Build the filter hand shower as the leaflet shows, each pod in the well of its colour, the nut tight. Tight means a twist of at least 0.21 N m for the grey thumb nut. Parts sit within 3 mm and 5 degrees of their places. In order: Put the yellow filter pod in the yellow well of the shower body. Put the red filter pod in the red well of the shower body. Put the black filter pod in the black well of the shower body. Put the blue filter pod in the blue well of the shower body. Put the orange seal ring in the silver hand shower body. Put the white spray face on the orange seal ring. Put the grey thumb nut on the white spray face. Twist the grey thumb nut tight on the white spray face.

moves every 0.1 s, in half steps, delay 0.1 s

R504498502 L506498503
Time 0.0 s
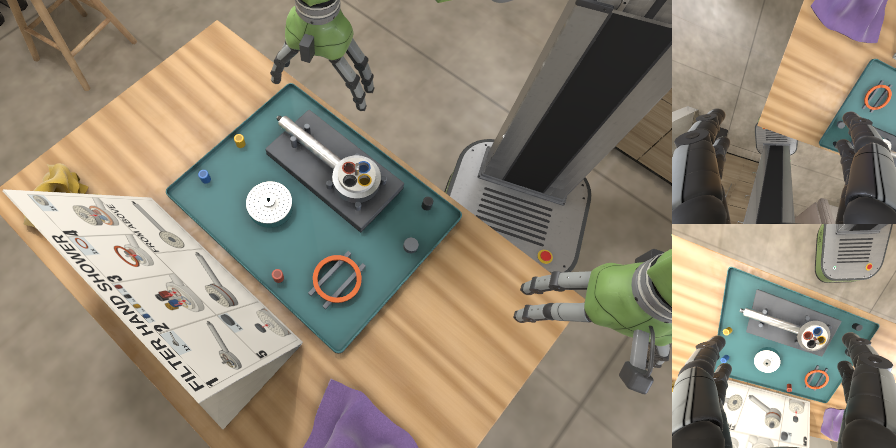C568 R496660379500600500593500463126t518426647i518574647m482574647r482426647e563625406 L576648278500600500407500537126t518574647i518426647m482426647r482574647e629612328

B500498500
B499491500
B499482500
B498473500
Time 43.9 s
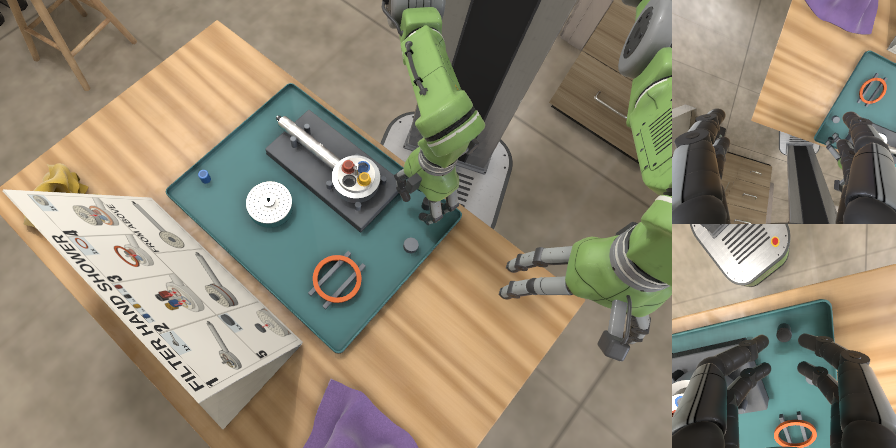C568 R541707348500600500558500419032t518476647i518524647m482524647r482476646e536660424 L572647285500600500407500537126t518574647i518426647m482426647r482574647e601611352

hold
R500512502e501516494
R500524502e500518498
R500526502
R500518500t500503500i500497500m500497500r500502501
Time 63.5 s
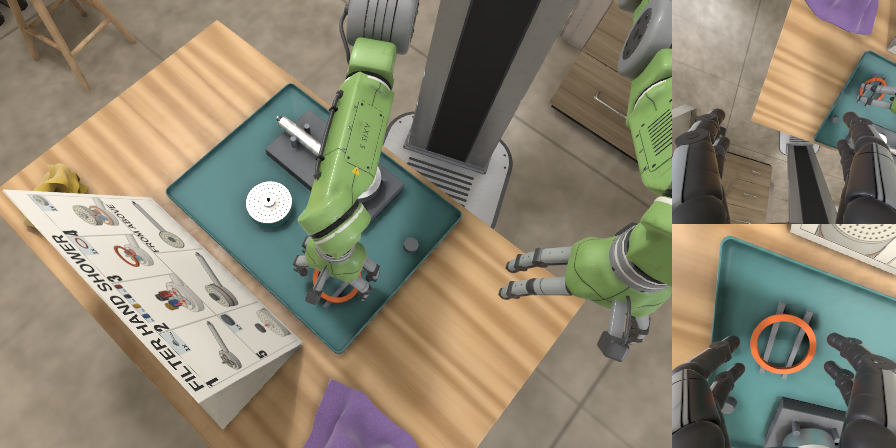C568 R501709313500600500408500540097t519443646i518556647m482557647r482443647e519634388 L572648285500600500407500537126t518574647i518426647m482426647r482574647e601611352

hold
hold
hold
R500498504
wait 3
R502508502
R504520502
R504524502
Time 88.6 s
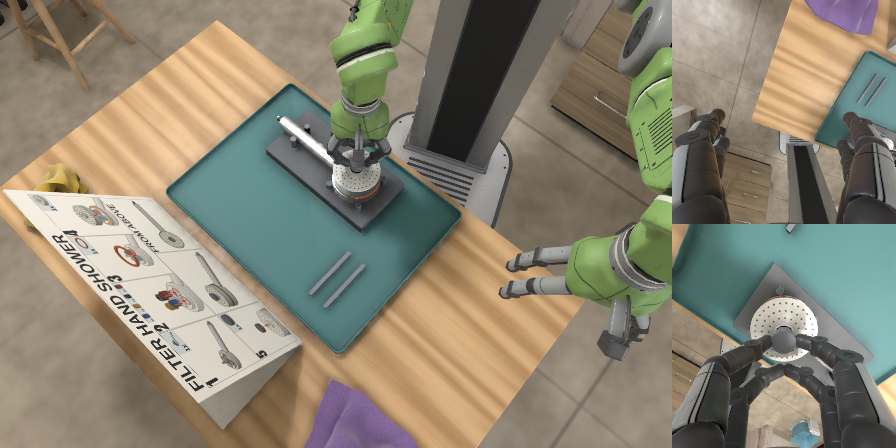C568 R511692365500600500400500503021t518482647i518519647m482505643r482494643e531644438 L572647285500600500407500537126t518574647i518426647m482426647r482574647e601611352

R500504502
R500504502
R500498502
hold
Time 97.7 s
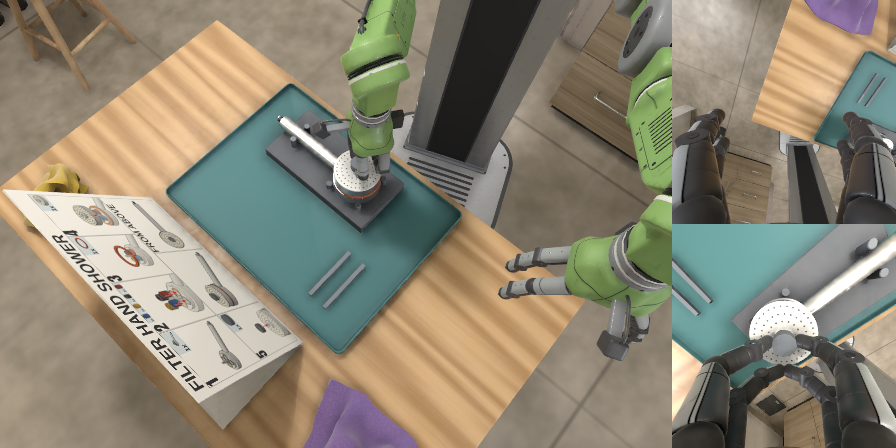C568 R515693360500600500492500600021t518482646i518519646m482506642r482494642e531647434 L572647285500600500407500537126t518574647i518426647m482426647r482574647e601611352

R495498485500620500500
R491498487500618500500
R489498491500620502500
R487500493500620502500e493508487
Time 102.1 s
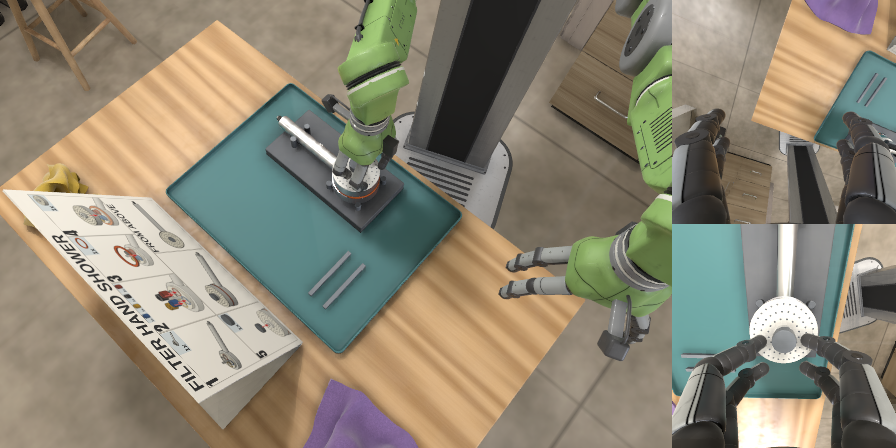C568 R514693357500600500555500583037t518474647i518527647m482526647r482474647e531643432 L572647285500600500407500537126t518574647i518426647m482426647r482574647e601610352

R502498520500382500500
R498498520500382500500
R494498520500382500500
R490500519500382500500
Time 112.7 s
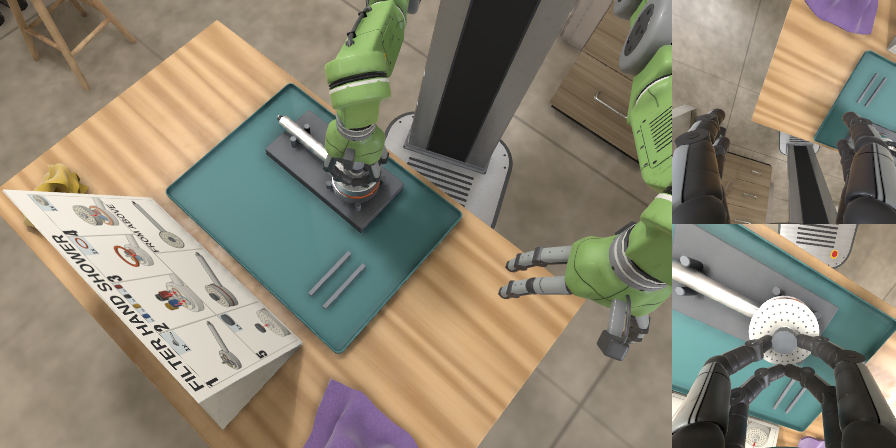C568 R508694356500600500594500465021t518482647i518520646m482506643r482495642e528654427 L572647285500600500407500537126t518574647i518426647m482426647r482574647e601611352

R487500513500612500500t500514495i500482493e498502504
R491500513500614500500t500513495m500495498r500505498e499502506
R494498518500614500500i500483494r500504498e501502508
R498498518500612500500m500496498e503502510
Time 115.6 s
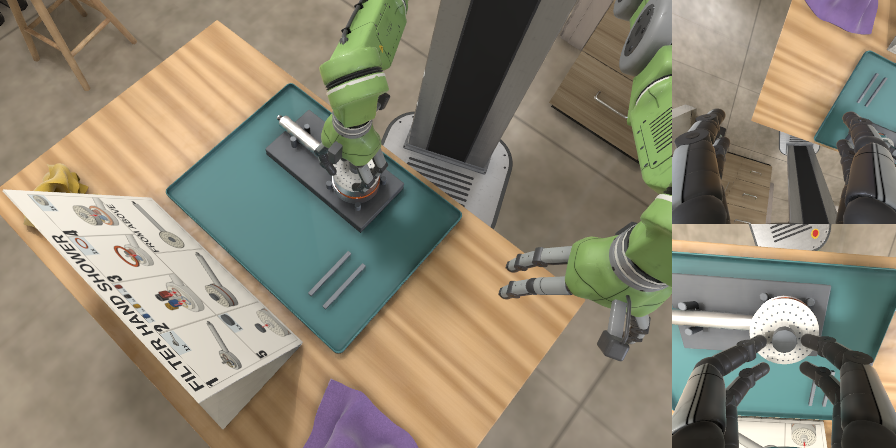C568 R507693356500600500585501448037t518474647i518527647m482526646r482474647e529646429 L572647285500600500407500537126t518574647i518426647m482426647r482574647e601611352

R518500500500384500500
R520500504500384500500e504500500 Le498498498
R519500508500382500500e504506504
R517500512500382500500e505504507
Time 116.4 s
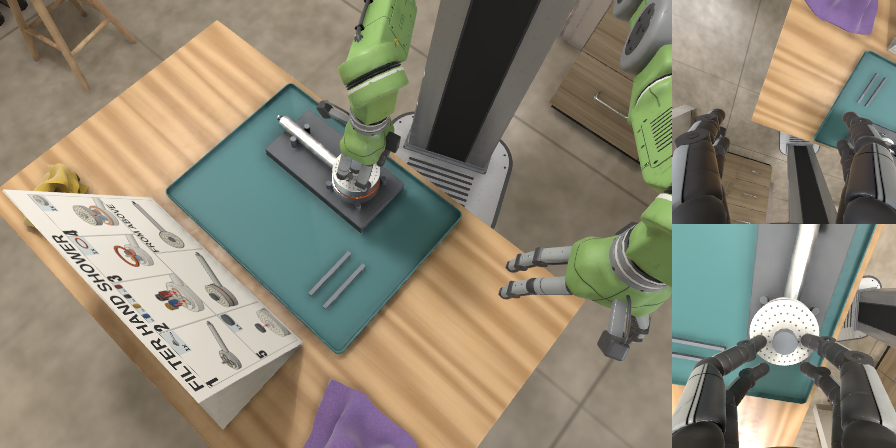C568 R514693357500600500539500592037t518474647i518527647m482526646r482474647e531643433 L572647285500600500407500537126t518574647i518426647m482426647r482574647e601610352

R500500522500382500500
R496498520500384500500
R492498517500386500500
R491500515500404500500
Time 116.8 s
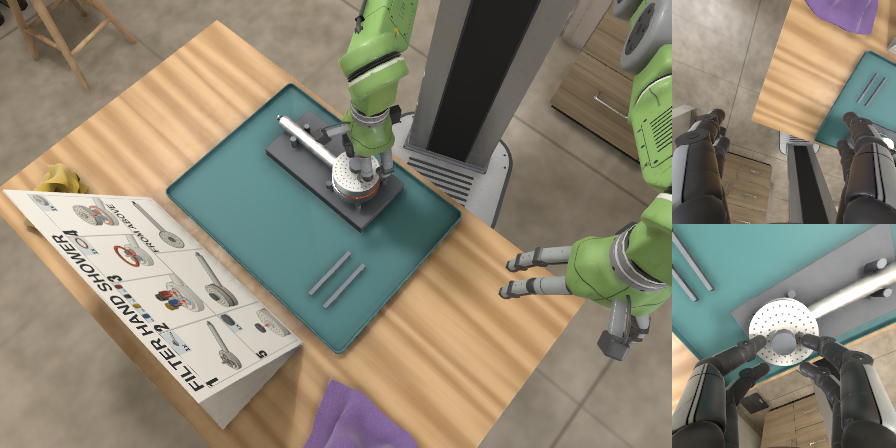C568 R514693361500600500456500590037t518474647i518527647m482526646r482474647e531640436 L572647285500600500407500537126t518574647i518426647m482426647r482574647e601610352

R493502511500426500500
R495500506500458500500
hold
hold
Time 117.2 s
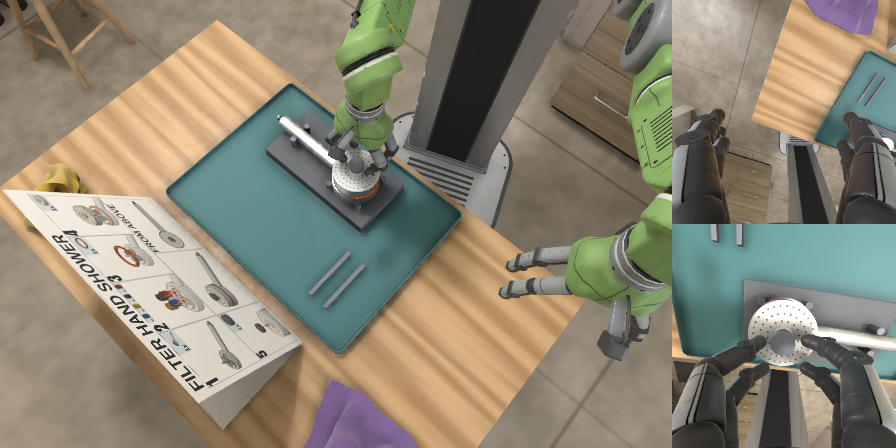C568 R513694363500600500415500553037t518474647i518527647m482526646r482474647e532641438 L572647285500600500407500537126t518574647i518426647m482426647r482574647e601610352

hold
hold
R500498504500482500500
R497496506500466500500t500503500i500497500m500498500r500503500
R499496506500474500500t500505500i500495500m500496500r500505500
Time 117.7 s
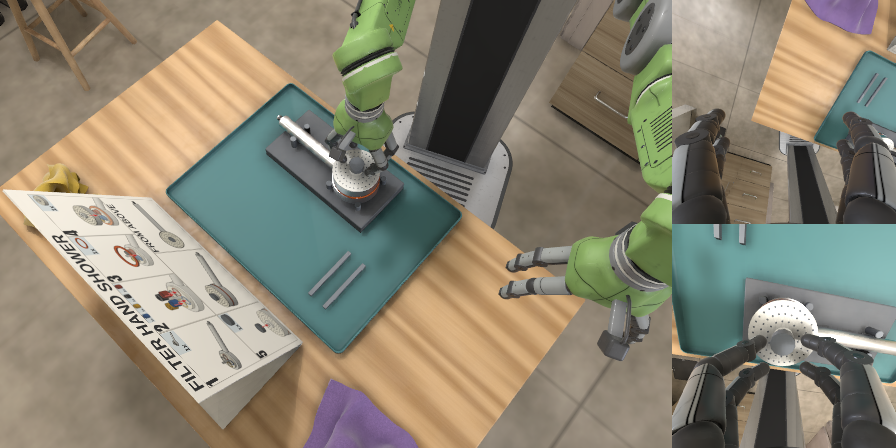C568 R512693364500600500413500549037t518474647i518527647m482526646r482474647e531641438 L572647285500600500407500537126t518574647i518426647m482426647r482574647e601610352

R502498504500492500500t500505500i500495500m500496500r500505500
R502500502t500505500i500495500m500496500r500505500
Rt500505500i500495500m500496500r500505500
Rt500501500i500495500m500496500r500505500e498528496
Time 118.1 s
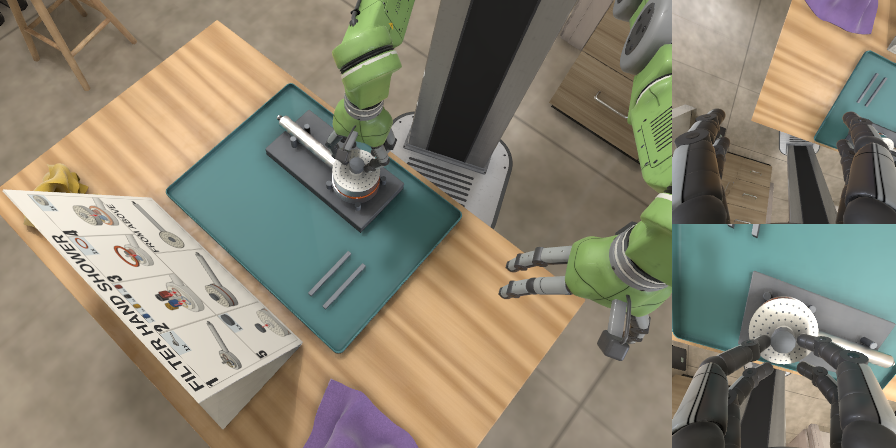C568 R512693364500600500408500539027t518479647i518522647m482522646r482479647e532641438 L572647285500600500407500537126t518574647i518426647m482426647r482574647e601610352

Ri500499500m500496500r500505500e500528496
Rm500496500r500505500
Ri500500499m500496500r500505500
Rm500496500r500505500
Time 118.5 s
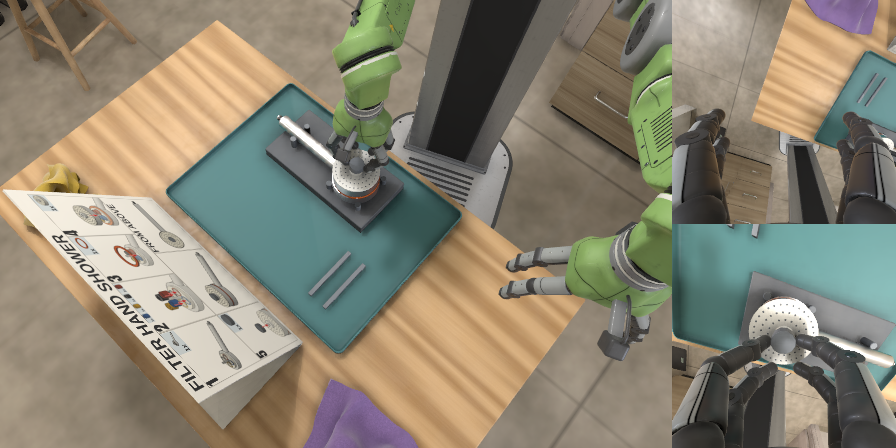C568 R512693364500600500408500539025t518479647i518521647m482518646r482485647e531643438 L572647285500600500407500537126t518574647i518426647m482426647r482574647e601610352

Rm500496501
Rm500496500
Rt500502500m500498500
Rt500512496i500486495m500487494r500514494
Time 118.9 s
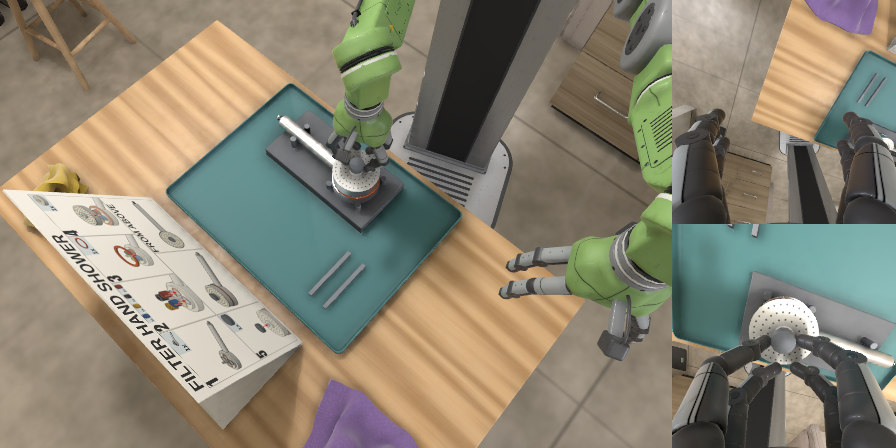C568 R512693364500600500408500539026t518479647i518521646m482514647r482489647e531643438 L572647285500600500407500537126t518574647i518426647m482426647r482574647e601610352

Rt500521491i500472488m500474486r500527485
Rt500528486i500463480m500467479r500534477
Rm500471481r500529480
Ri500464480m500471481r500529480
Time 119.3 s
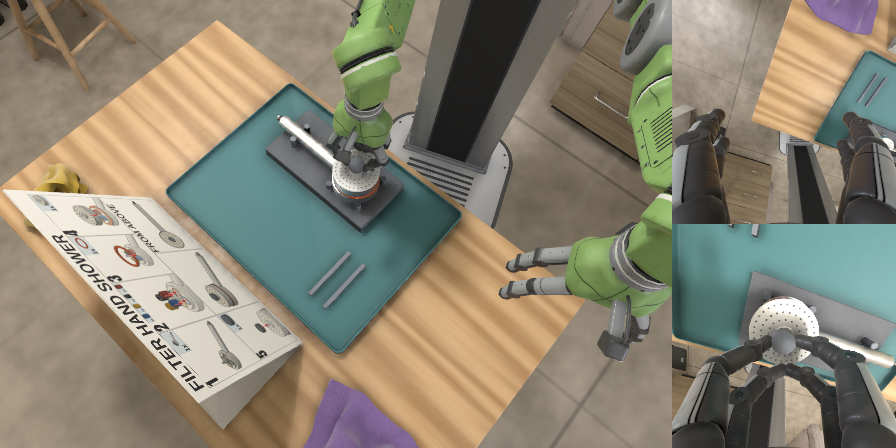C568 R512693364500600500408500539021t518482646i518519646m482507644r482497644e531644438 L572647285500600500407500537126t518574647i518426647m482426647r482574647e601610352

hold
hold
R500496502
hold
hold
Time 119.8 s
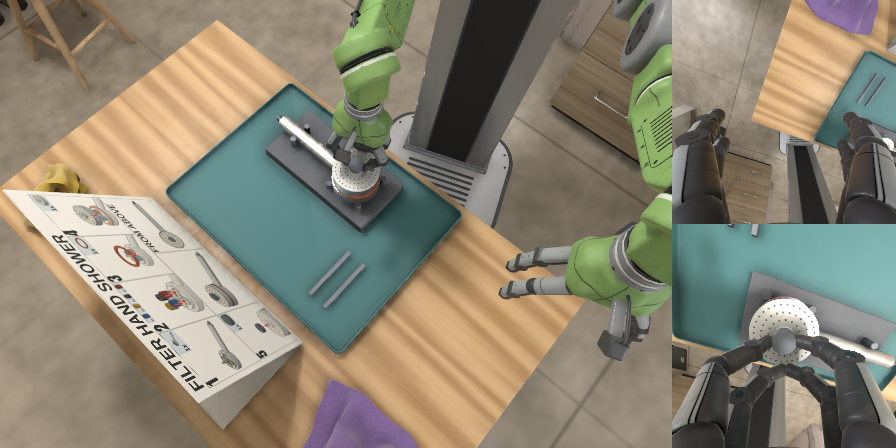C568 R512693364500600500408500539020t518482646i518519646m482507644r482497644e531644438 L572647285500600500407500537126t518574647i518426647m482426647r482574647e601610352

hold
R504496500498526502500
R508498499498552502500
R510498497500578500500
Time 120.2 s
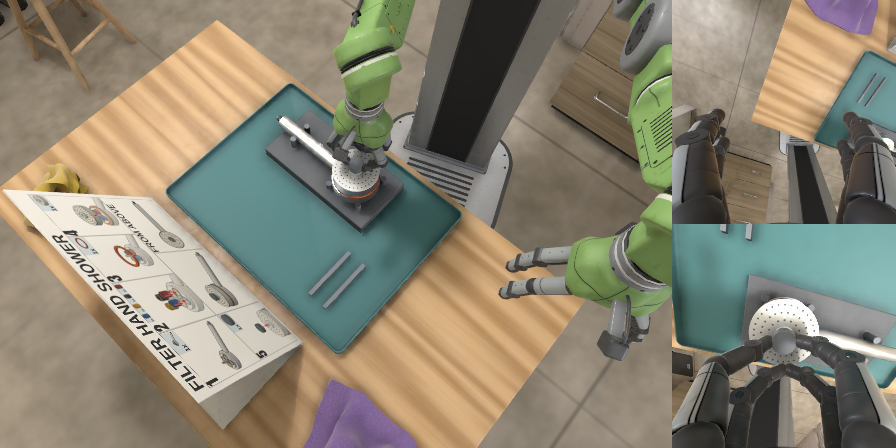C568 R512693364500600500411500545020t518482646i518519646m482507644r482497644e531644438 L572647285500600500407500537126t518574647i518426647m482426647r482574647e601610352

R511498493500596500500
R509500489500604500500
R507500487500606500500
R505500484500606500500
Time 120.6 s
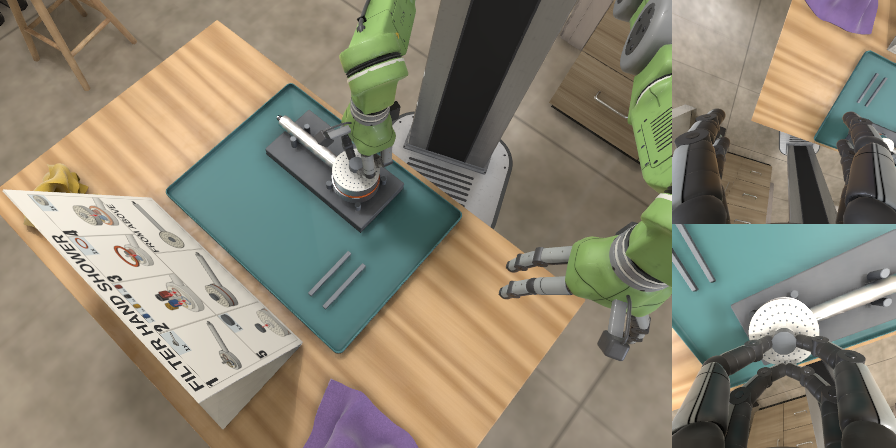C568 R515694361500600500465500594020t518482646i518519646m482507644r482497644e531648436 L572647285500600500407500537126t518574647i518426647m482426647r482574647e601610352

R502500484500606500500
R498498484500606500500
R493498485500606500500
R491498487500604500500
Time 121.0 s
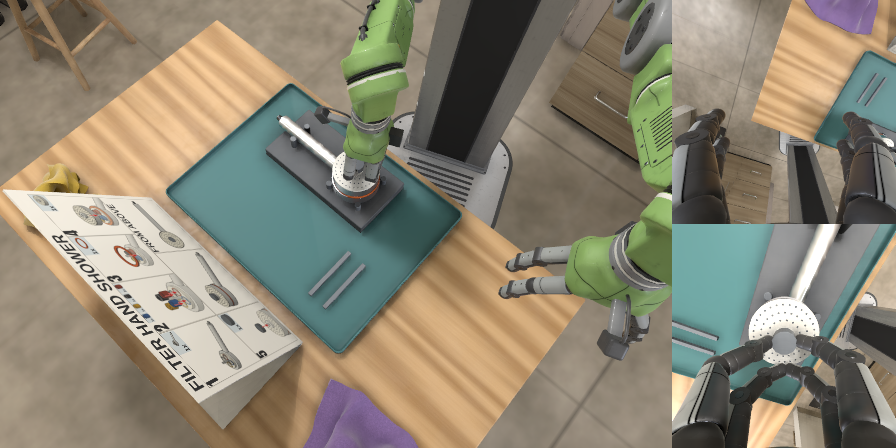C568 R514694358500600500542500591020t518483646i518519646m482507644r482497644e530652431 L572647285500600500407500537126t518574647i518426647m482426647r482574647e601610352

R489498491500602500500e494506481
R489498493500592500500e495500487
R490500495500578502500e495500489
R492500497500562502500e497500494
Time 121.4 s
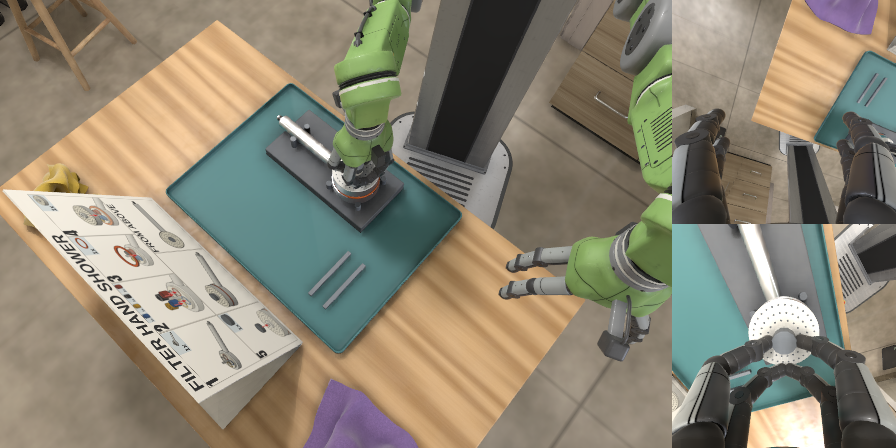C568 R512694355500600500591500542020t518483646i518519646m482507644r482497644e529654428 L572647285500600500407500537126t518574647i518426647m482426647r482574647e601610352

R494498499500550500500e496498496
R494498501498544500500
R494498501500542500500
R494498501500542500500e497498494
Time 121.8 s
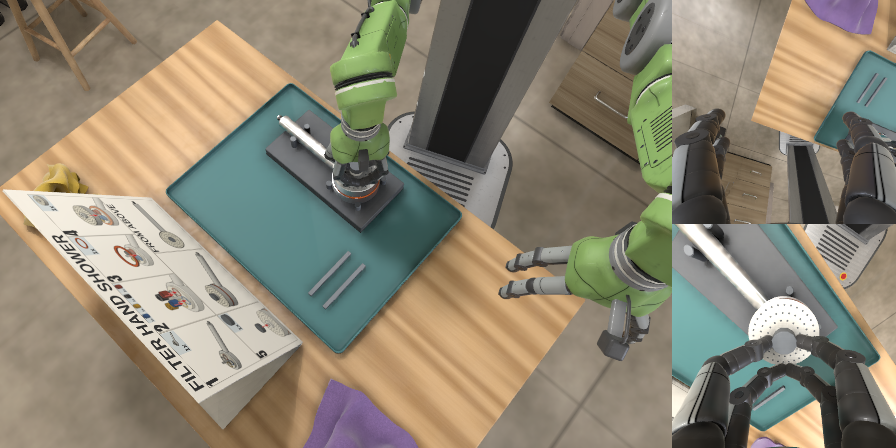C568 R510694355500600500600500506020t518483646i518519646m482507644r482497644e529654427 L572647285500600500407500537126t518574647i518426647m482426647r482574647e601610352

R494496501500542500500
R494496503500544500500
R495496506500544500500
R495498506500542500500
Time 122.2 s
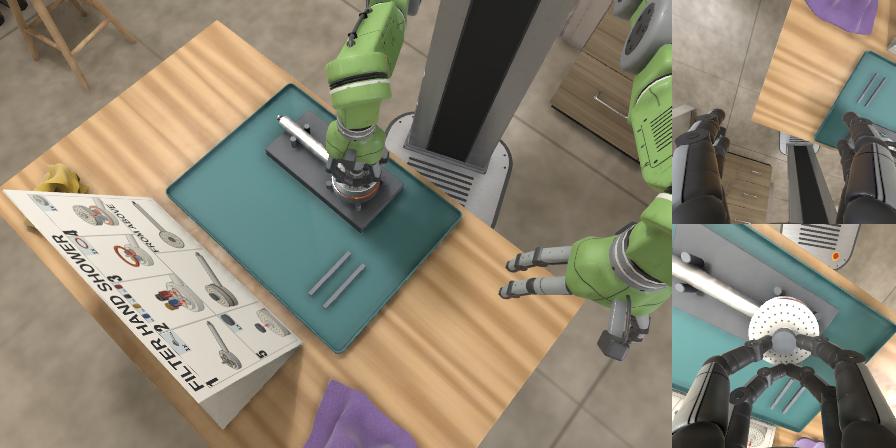C568 R509694355500600500597500474020t518482646i518519646m482507644r482497644e528654427 L572647285500600500407500537126t518574647i518426647m482426647r482574647e601610352

R496498504500542500500
R493498505500544500500
R495498506500544500500
R495498506500542500500
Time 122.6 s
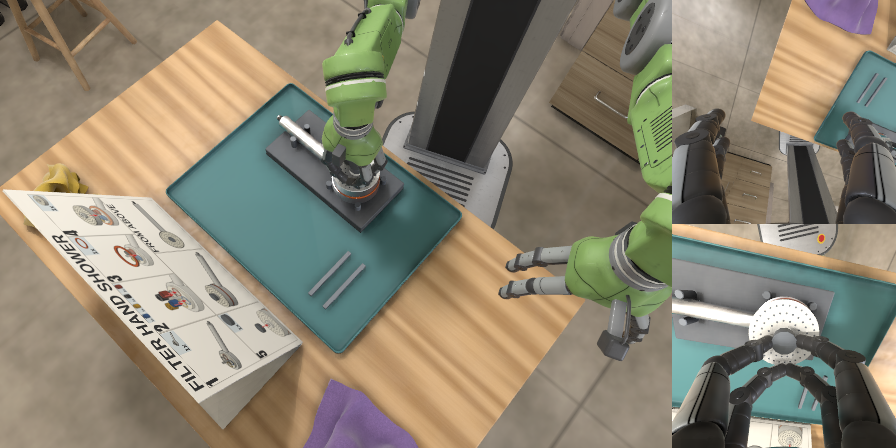C568 R507694356500600500584500445020t518483646i518519646m482507644r482497644e528656427 L572647285500600500407500537126t518574647i518426647m482426647r482574647e601610353

R497498506500544500500
R495498506500544500500
R497498506500542500500
R497498508500542500500
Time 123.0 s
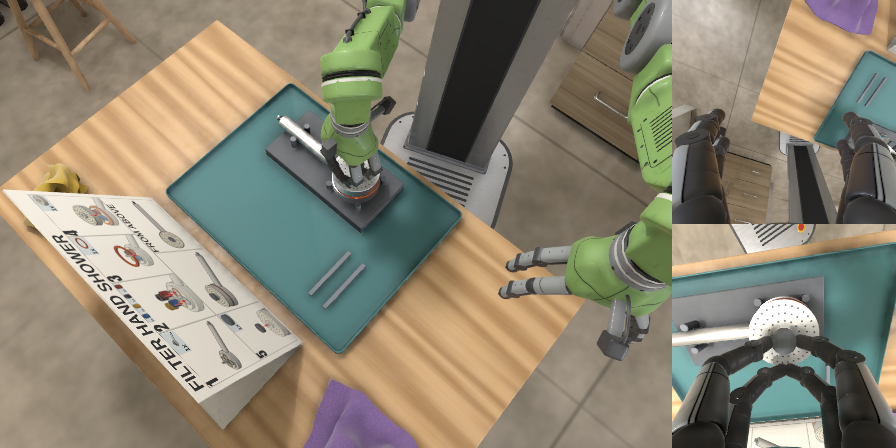C568 R506694357500600500565500424020t518483646i518519646m482507644r482497644e528658427 L572647285500600500407500537126t518574647i518426647m482426647r482574647e601610352

R497498508500542500500
R497498506500532500500
R499498506500522500500
R500498504500516500500
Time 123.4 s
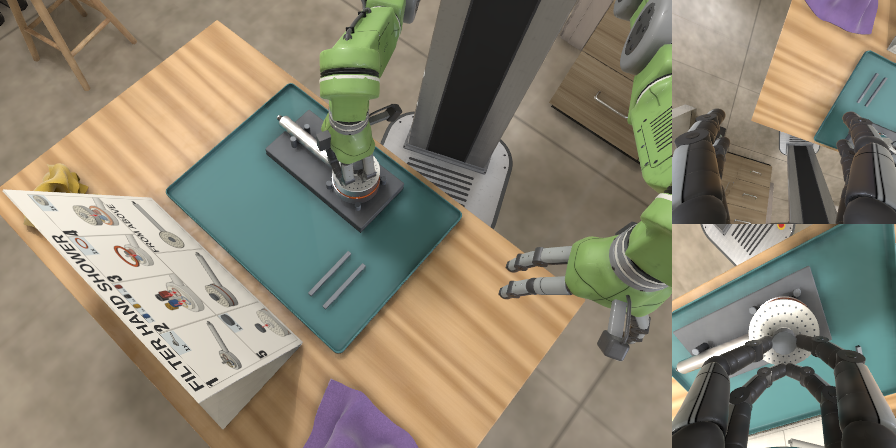C568 R506694358500600500541500409020t518483646i518519646m482507644r482497644e528659427 L572647285500600500407500537126t518574647i518426647m482426647r482574647e601610352

R500498504500516500500
R499498506500516500500
R500498502500494500500i499463480
R502498500500488500500
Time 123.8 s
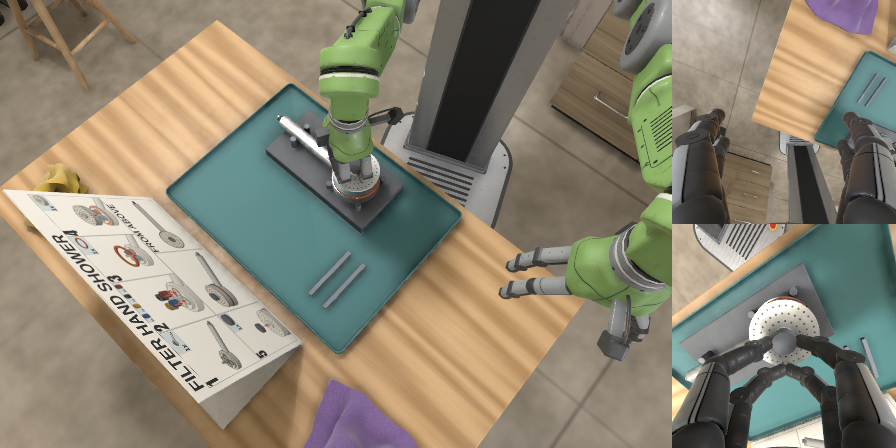C568 R506694359500600500532500405020t517483646i518519646m482507644r482497644e528660428 L572647285500600500407500537126t518574647i518426647m482426647r482574647e601610352

hold
hold
hold
R500500504500514500500i499463479
R499500506500528500500i499463479
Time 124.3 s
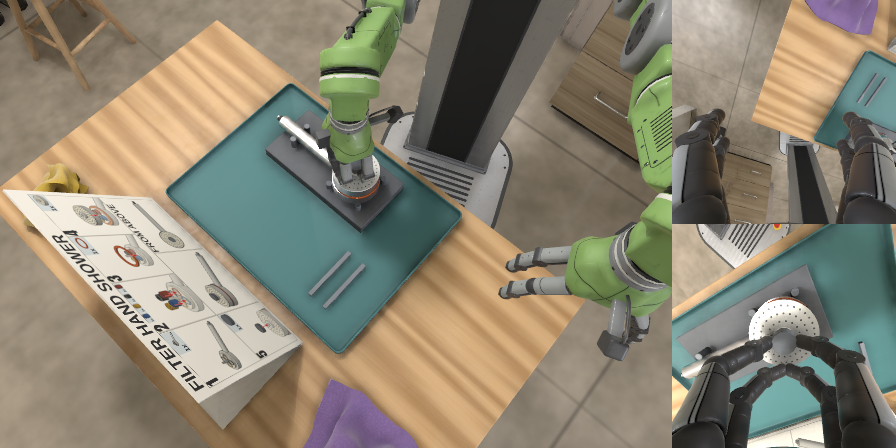C568 R506694359500600500537500407020t518483646i518519646m482507644r482497644e528659427 L572647285500600500407500537126t518574647i518426647m482426647r482574647e601610353

R499500506500534500500t501525488i499463480
R499500506500530500500i499463480
R499500506500520500500i499463480
Ri498463480
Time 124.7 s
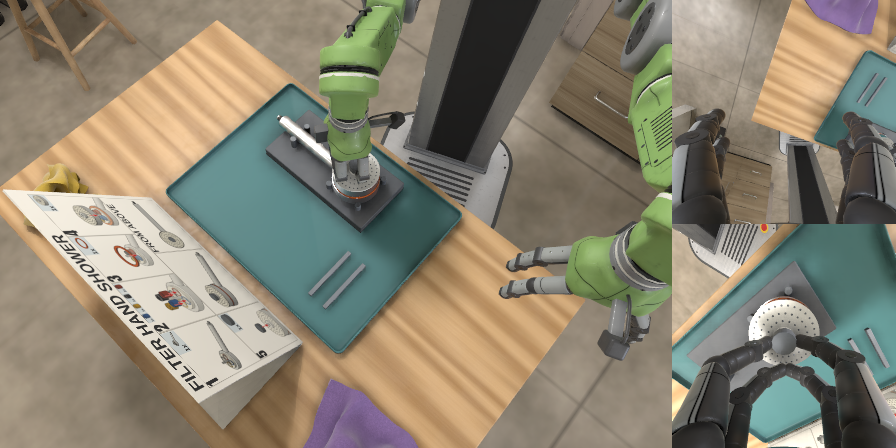C568 R506694359500600500519500402020t517482646i518519646m482507644r482497644e528660428 L572647285500600500407500537126t518574647i518426647m482426647r482574647e601610352

R500500502i498463480
Ri498463480
Rt501520491i499471486m500477487r500523486
R500500500500494500500t500507498i499489497m500492497r500508497
R500500500500490500500t500499500i500500501m500501500r500499500
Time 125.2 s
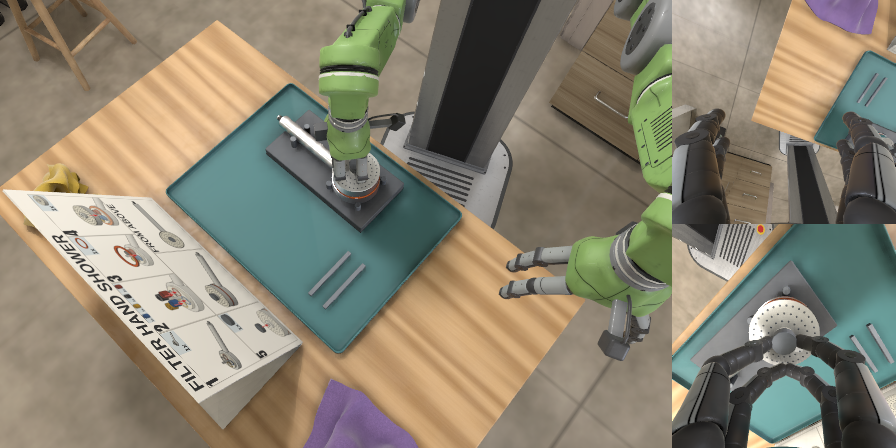C568 R506694360500600500514500401020t517482646i518519646m482507644r482497644e528660428 L572647285500600500407500537126t518574647i518426647m482426647r482574647e601610352

R500500500500492500500t500499500i500501500m500501500
Rt500499499i500502499m500501499r500499499
Rt500498499i500502499m500502499r500498499
Rt500495500i500505500m500507500r500493500
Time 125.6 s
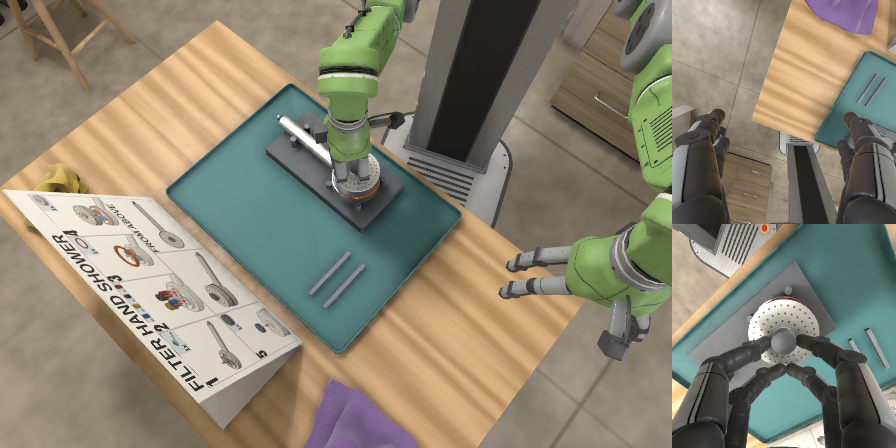C568 R506694359500600500519500402025t517480646i518521646m482509644r482495644e528659428 L572647285500600500407500537126t518574647i518426647m482426647r482574647e601610352

Rt501489501i500510501m500516502r500481502
R502496502t501492501i500508501m500516503r500481503
R502484502t501497500i500504500m500512502r500485502
R502470502i500499500m500506501r500492501
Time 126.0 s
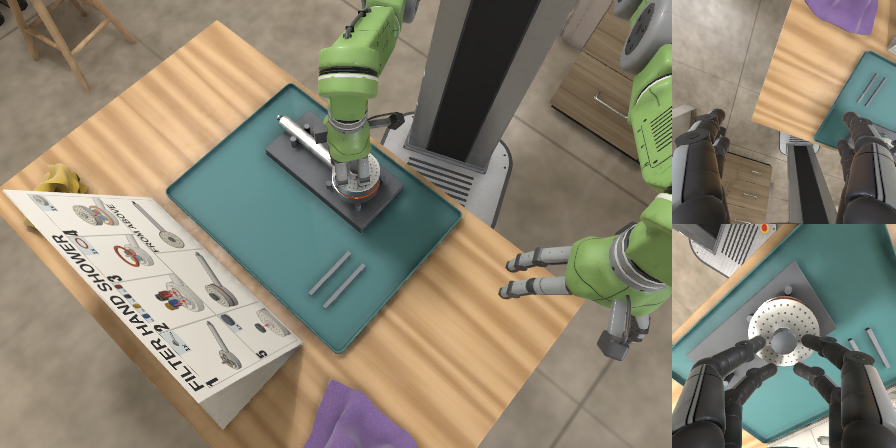C568 R506694359500600500519500402042t518471647i518529646m482521646r482480646e528659428 L572647285500600500407500537126t518574647i518426647m482426647r482574647e601610352

R500452500m500503500
R500438500
R502428500
R506428503
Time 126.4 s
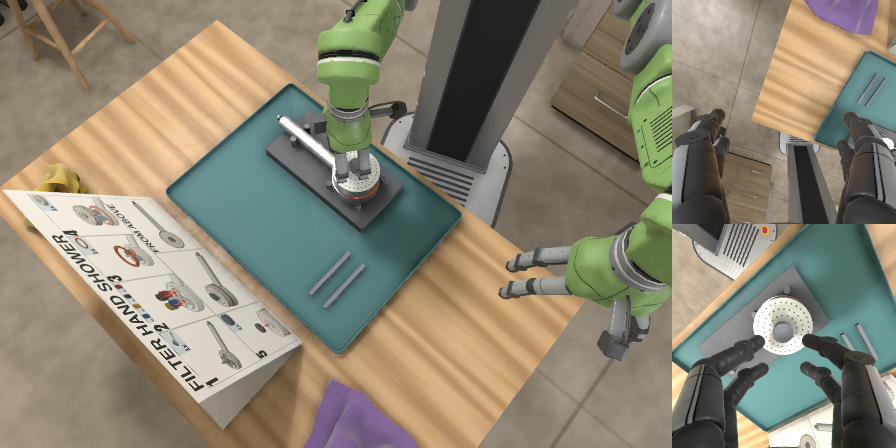C568 R505687359500600500519500402041t518472646i518528646m482527646r482473646e528650427 L572647285500600500407500537126t518574647i518426647m482426647r482574647e601610352

R506438501
R504456500
R502476500
hold
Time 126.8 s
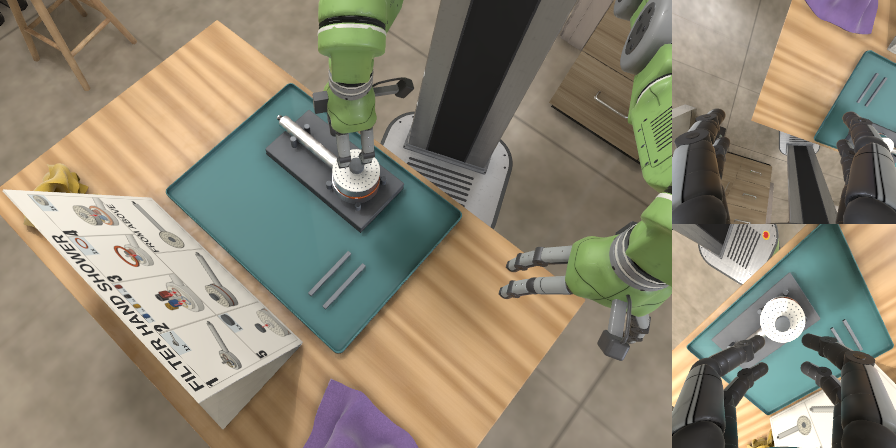C568 R506672359500600500519500402040t518472646i518528646m482528646r482473646e528638427 L572647285500600500407500537126t518574647i518426647m482426647r482574647e601610352

R500498502
hold
hold
hold
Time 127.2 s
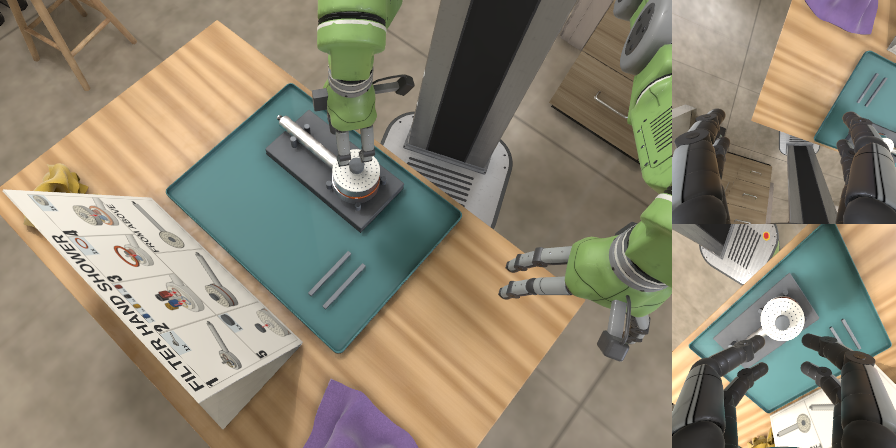C568 R506671359500600500519500402040t518472646i518528646m482528646r482473646e528637427 L572647285500600500407500537126t518574647i518426647m482426647r482574647e601610352

R502500502
hold
R502500502
hold
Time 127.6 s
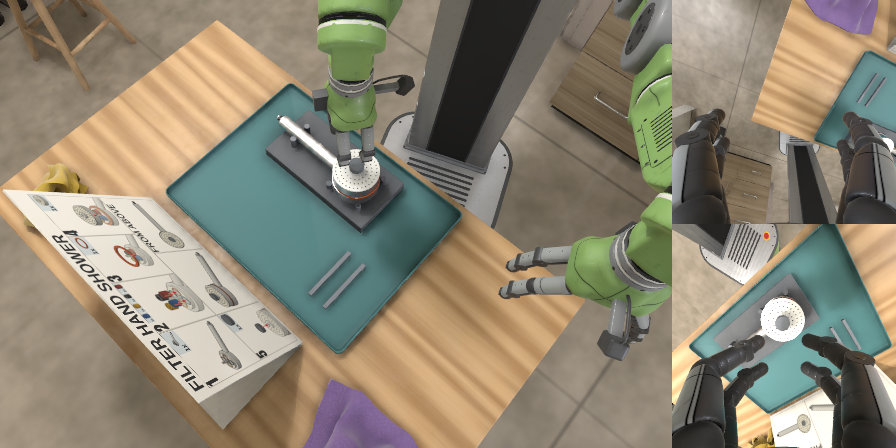C568 R506671359500600500519500402040t518472646i518528646m482528646r482473646e528637427 L572647285500600500407500537126t518574647i518426647m482426647r482574647e601610352

hold
